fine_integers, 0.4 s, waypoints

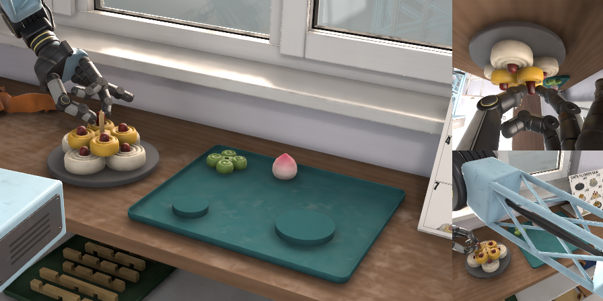R 766 184 100, -25 -73 -63, 93 -37 7, 14, tips 0 -12 176, 30 125 156, 0 25 180, -30 -25 119. Camera -548 -597 716, 85 31 -42, 35 -94 2
76594,18388,10012,20457,13336,-9088,1383,0,-1176,17622,3035,12479,15645,0,2537,18016,-3034,-2532,11900

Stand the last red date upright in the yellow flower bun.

76603,18383,10022,20457,13336,-9087,1983,0,-1477,17522,3034,12518,15603,0,2837,17966,-3034,-2528,11891
